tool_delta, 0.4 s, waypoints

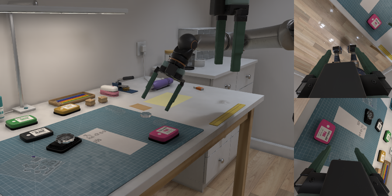R 32 282 919, -47 84 -28, -87 -39 32, 80. L 174 96 609, 0 100 0, -13 0 99, 80. Camera 1129, 0 28 96, 100 0 0

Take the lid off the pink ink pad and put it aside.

R569464536530474540500 L500500500500500500500
